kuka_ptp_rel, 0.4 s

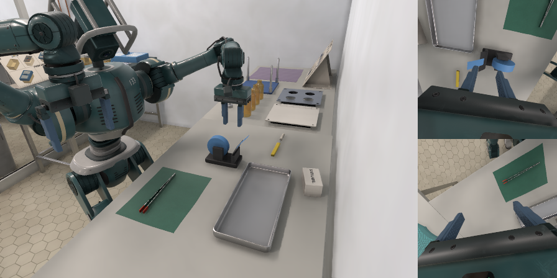R joints -17 140 39 98 -42 94 -145, 390 -262 1186, 0 0 -100, 0 100 0, 110. L joints 116 42 -101 97 -70 94 -24, 460 193 1056, 0 -1 -100, -98 -22 0, 40. Torso joints 355. Base. Camera 933 -485 1440, -57 67 -48, 77 63 -5

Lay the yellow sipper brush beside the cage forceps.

R: PTP_REL {A1 0.04, A2 0.04, A3 0.04, A4 -0.15, A5 0.06, A6 0.15, A7 -0.06}
L: PTP_REL {A1 -2.05, A2 6.44, A3 -1.47, A4 -7.94, A5 -4.22, A6 1.50, A7 -14.22}
SET_torso({t1 -1.0})
